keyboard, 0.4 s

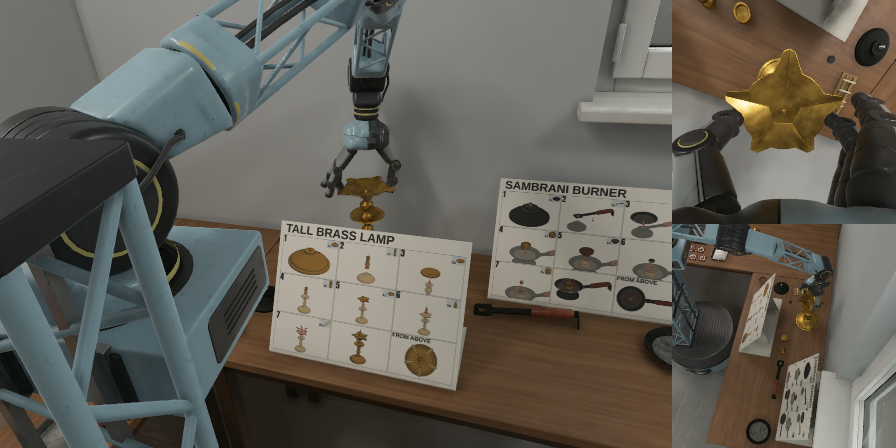R 37 553 1139, -5 100 -8, -100 -5 -3, 102, tips 0 -62 176, 30 95 176, 0 63 178, -30 106 172. Camera 805, -4 50 86, 100 7 0

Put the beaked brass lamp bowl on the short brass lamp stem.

> d1 f3 x40
